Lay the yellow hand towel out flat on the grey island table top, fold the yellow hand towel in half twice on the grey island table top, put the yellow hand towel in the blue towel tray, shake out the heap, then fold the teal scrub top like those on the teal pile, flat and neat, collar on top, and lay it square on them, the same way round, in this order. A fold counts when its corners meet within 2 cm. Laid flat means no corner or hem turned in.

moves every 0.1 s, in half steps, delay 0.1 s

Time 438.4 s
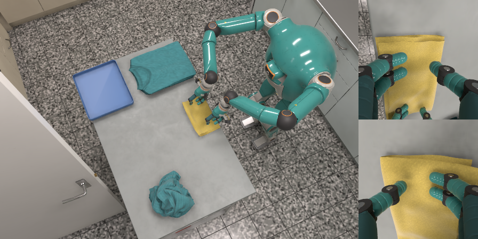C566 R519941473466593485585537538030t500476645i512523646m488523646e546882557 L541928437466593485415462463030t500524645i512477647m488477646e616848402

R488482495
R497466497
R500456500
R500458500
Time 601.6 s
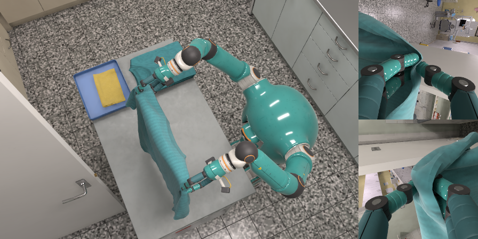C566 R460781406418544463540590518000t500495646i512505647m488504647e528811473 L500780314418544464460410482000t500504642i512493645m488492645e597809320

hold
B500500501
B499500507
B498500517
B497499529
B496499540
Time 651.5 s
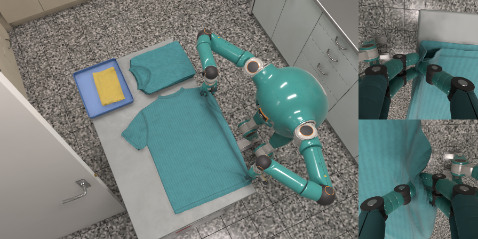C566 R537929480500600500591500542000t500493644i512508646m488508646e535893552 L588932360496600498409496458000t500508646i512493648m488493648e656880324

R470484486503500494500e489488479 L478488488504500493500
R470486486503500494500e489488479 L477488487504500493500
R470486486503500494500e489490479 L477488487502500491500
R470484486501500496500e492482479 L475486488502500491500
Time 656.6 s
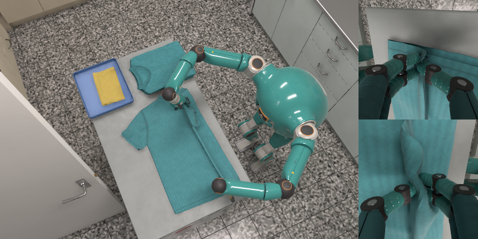C566 R504936465534593515584462538000t500493644i512508646m488508646e523885519 L560938347534593515415537462000t500507645i512494647m488495647e615887333

R496514499 L496512496
R496518499 L496516496
R496518499 L494516497
R496516499 L493518496
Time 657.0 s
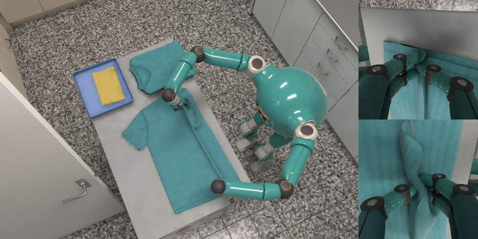C566 R503939465534593515584462538000t500493644i512508646m488508646e523886519 L559940346534593516415538462000t500507645i512494647m488495647e614889334

R496516499 L494516497
R497510497 L497510497
R499504499
L500504500
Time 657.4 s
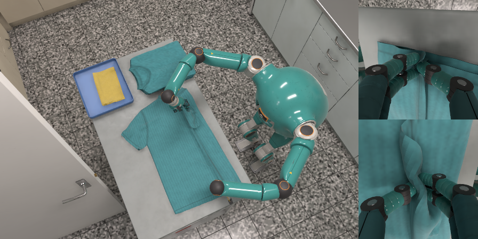C566 R502941464534593515584462538000t500493644i512508646m488508646e523887518 L558943346534593515415537462000t500507645i512494647m488495647e613890334

hold
L500502500
R499500501500500503500 Li500516492
R497498500497500506500t500509495i500492496m500492496 L497500500497500503500t500487493i500511494m500510494
R496496499495502512500t500499499i500500499m500500499 L494500500495500509500t500496497i500503497m500503497
R493496499494502513500t500487502i500511501m500511501 L493498499494500513500t500511500i500489499m500489499
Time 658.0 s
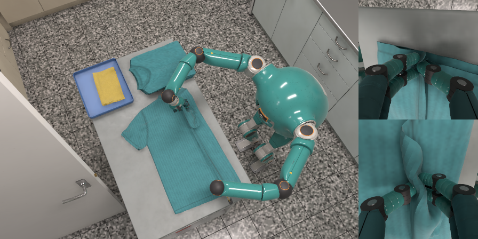C566 R502941465532594514586465538000t500493644i512508646m488508646e523887520 L558943346533593514415536462000t500506645i512494647m488494647e614890334

R490494499494500513500t500491502i500507501m500506501 L491498498494500513500t500505501i500497500m500496500
R489492498494500513500t500484502i500514501m500514501 L488494495494500513500t500514501i500488500m500487500
R488490495495500512500t500495500i500505500m500505500 L484492494495500512500t500506501i500495501m500494501
R484488494496500513500t500491500i500510500m500510500 L483490492495500514500t500512500i500488500m500488500
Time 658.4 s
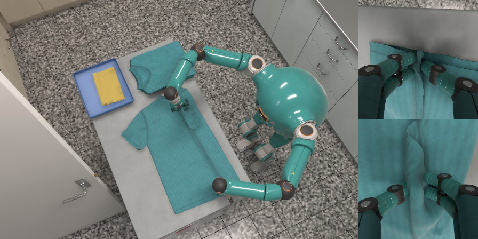C566 R499940464522597510589476539022t500479646i512518646m488519647e524885523 L555942345524597510412525460014t500516646i512486646m488485646e616889332

R484486494495500514500t500497500i500504500m500504500 L483486492495500514500t500503500i500496500m500496500
R487474494492500515500t500492500i500509500m500509500 L481474494492500515500t500510500i500490500m500490500e508480500
R487462496491500516500t500496500i500504500m500504500 L481464497492500515500t500503500i500496500m500497500
R489458498492500517500t500492500i500508500m500508500 L481460497492500517500t500510500i500489500m500489500
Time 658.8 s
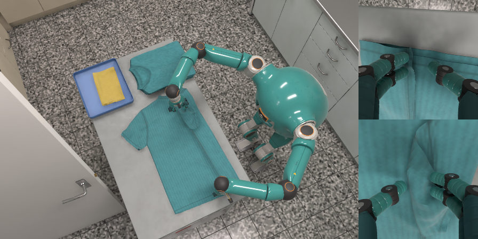C566 R496935462512599505591487540036t500473645i512526646m488526647e525882526 L551938343513599505410514459031t500525646i512477647m488476647e618885332

R492458500494500516500t500496500i500504500m500503500 L481460497492500517500t500503500i500497500m500497500
R499450510494500516500t500494500i500506500m500506500 L471444496494500516500t500509500i500491500m500491500
R507446522494500516500 L466432493495500514500t500503500i500497500m500497500
R513444528494500513500t500495500i500505500m500505500 L461426492495500514500t500507500i500493500m500493500
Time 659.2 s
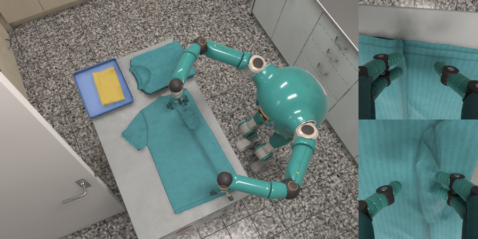C566 R495925464499600500591501540048t500467645i512532647m488532647e528878531 L545927342501600500409501459046t500532646i512469647m488469647e617881333

R516444528494500513500m500504500 L461426489492500515500t500503500i500497500m500497500e484466521
R514444526494500513500t500496500i500504500m500504500 L462428485492500515500t500505500i500495500m500495500
R513448525494500513500 L465432485494500513500m500496500
R508468515498500509500 L478458491i500497500
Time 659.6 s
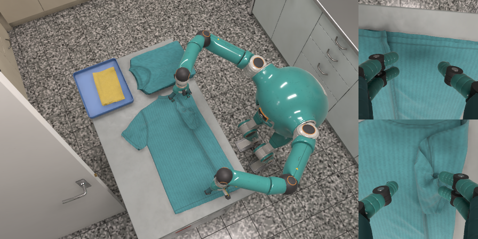C566 R497915469490599495591511540056t500463645i512536646m488536647e531875538 L538913340492600496409491459055t500537646i512465647m488465647e615876337

R502490504 L491486498497500503500
R499500499
hold
R503504500t500496500i500504500m500504500
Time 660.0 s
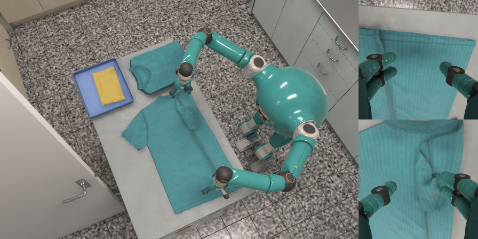C566 R498910471486599494590515540059t500461645i512538646m488537647e533874540 L535908338488599494410487459059t500539646i512462647m488462647e613874339

R516518501t500493500i500507500m500507500
R530534500499500501500t500496500i500504500m500504500e511502521
R538540500t500490500i500510500m500510500
R540540498499500501500t500497500i500504500m500504500
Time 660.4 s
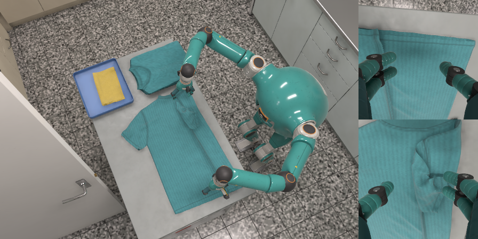C566 R502915471486599494590515540069t500456645i512543647m488542647e535875544 L535908338488599494410487459059t500539646i512462647m488462647e613874339

R538542497499500501500t500489500i500511500m500511500
R534540498499500501500t500489500i500511500m500511500
R521524500
R508508500
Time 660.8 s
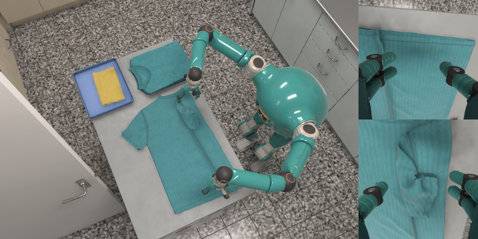C566 R509923470484599493590517540090t500446646i512553647m488553647e536876546 L535908338488599494410487459059t500539646i512462647m488462647e613874339

hold
hold
R507514490504498490500t500509500i500496500m500496500
R513526480507498480500t500512500i500488500m500489500
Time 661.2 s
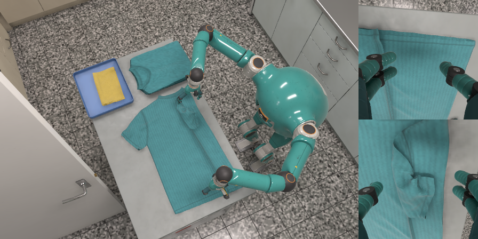C566 R510924470484599493590517540099t500441646i512557647m488557647e536876547 L535908338488599494410487459059t500539646i512462647m488462647e613874339

R517532475510500477500t500512500m500489500
R519532476510500477500i500488500m500489500
R519532476510500477500t500504500i500488500m500488500
R516532477510500477500t500503500i500488500m500488500
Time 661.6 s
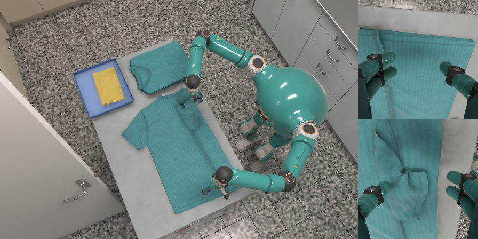C566 R514931465502600501591498541074t500454646i512544647m488545647e530879536 L535908338488599494410487459059t500539646i512462647m488462647e613874339

R511530485t500505500i500488500m500488500
R504526496501500496500t500507500i500488500m500488500
R501524501t500511500i500489500m500488500
R500524500t500512500i500495500m500494500e499502499
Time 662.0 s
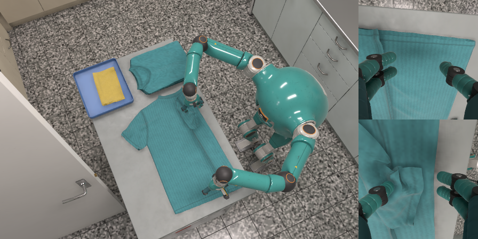C566 R516937463511599504591488541053t500460646i512530647m488531647e528882533 L535908338488599494410487459059t500539646i512462647m488462647e613874339

R499524499t500512500i500496500m500495500
R499522499t500502499i500497499m500497499
R501516501t500507498i500490498m500491498
Rt500502500i500499500m500499500
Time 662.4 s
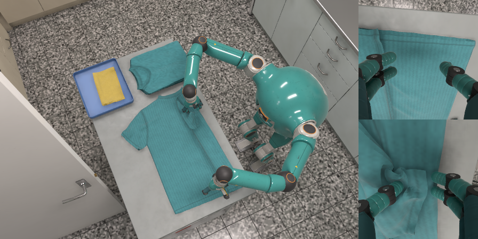C566 R516942463511599504591489541037t500470645i512524646m488524646e527882533 L535908338488599494410487459059t500539646i512462647m488462647e613873338

R500502500t500510498i500495499m500495499
Rt500516496i500492497m500491497
R500502500t500516495i500489497m500489497
Rt500510497
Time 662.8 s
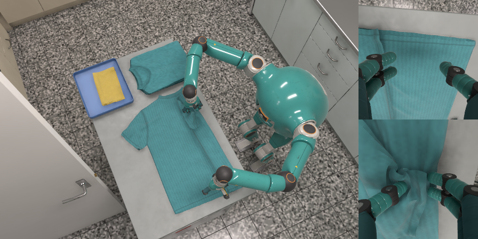C566 R516942463511599504591489541022t500479643i512519645m488518645e527883533 L535908338488599494410487459059t500539646i512462647m488462647e613873338

Rt500502500i500497500m500497500
Rt500498502i500500501m500500501
Rt500496503i500502502m500501502
Rt500496503m500502502
Ri500502501
Ri500501501
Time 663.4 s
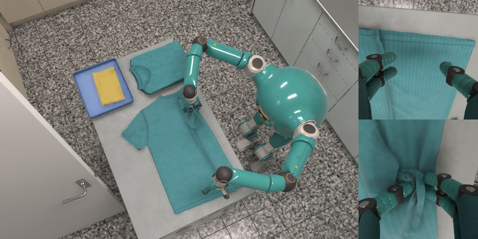C566 R517942463511599504591489541014t500483644i512515646m488514646e527883533 L535908338488599494410487459059t500539646i512462647m488462647e613873338

hold
Rt500498501
hold
R499502499501500499500t500497501i500501501m500502501
R494502497503500497500i500503501m500504501
R493504496503500497500t500497501i500504501m500505501
R493504496503500497500t500499501i500501500m500501500
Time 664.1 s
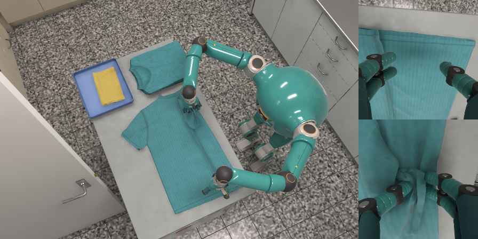C566 R516942462512599505590487541017t500483645i512517647m488517647e527883532 L535908338488599494410487459059t500539646i512462647m488462647e613873338

R494504497503500497500
R494504497503500497500t500501501i500497500m500497500 L500500500
R496504499501500496500t500504499i500494498m500495498
R496504499503500494500t500510496i500489496m500490496
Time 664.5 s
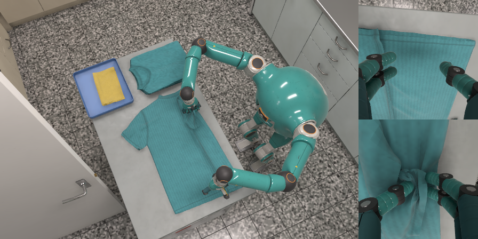C566 R515942462514599507590484540013t500486644i512516647m488516647e526883530 L535908338488599494410487459059t500539646i512462647m488462647e613873338

R496502499504500493500t500514494i500486495m500486495
R496502499504500493500m500489496
R499502499
Rt500510496i500490496m500491497
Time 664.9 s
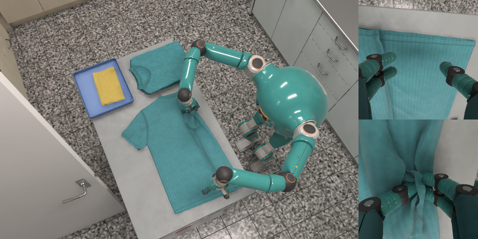C566 R514943461519598509589479540001t500492642i512510645m488510644e525884528 L535908338488599494410487459059t500539646i512462647m488462647e613873338

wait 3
Ri500489496
hold
Rm500490496
Rt500511495
hold
R500496500
R501488501499500501500
R501482501497500503500
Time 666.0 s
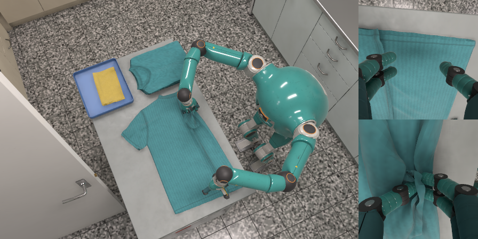C566 R514942461519598509589479540001t500491643i512510645m488509645e526884528 L535908338488599494410487459059t500539646i512462647m488462647e613873338

R503478503499500504500
R504476501499500504500
R504478501497500506500
R504478501
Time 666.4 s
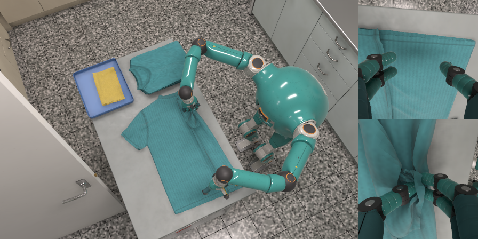C566 R515938462516598508590482540001t500491643i512509645m488509645e526882529 L535908338488599494410487459059t500539646i512462647m488462647e613873338

R503478503497500503500
R501482501497500503500
hold
hold
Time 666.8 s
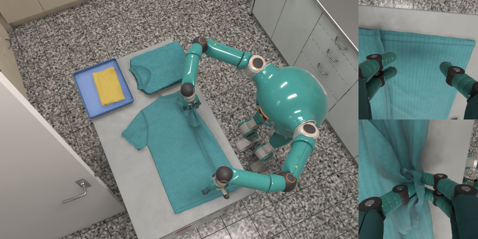C566 R515934462513599506590486541001t500491643i512509645m488509645e527880531 L535908338488599494410487459059t500539646i512462647m488462647e613873338

hold
hold
hold
R509502505499500504500
R517502508496500510500
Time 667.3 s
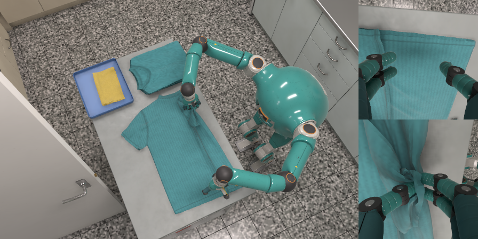C566 R516934462512599505590487541001t500491643i512509645m488509645e527880532 L535908338488599494410487459059t500539646i512462647m488462647e613873338

R520502510495500512500
R520502510495500512500
R519504509495500512500
R519504509495500509500
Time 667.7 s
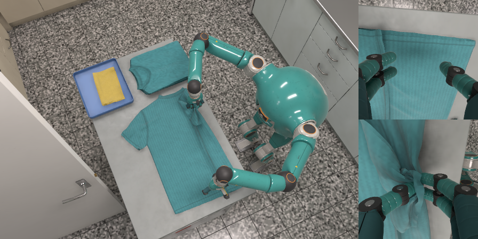C566 R520934464503600502591497541001t500491643i512509645m488509645e530879537 L535908338488599494410487459059t500539646i512462647m488462647e613873338

R520502510495500509500
R520502510496500510500
R522506509495500512500
R519510509495500512500
